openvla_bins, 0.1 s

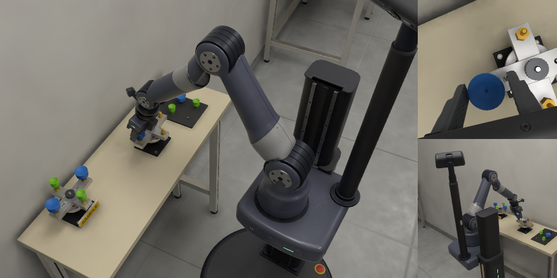R -238 -21 1485, -29 50 82, 52 -63 57, 51. Base. Camera 2062, 0 -67 -74

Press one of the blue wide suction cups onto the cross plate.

128 128 128 128 128 128 125 128 128 128
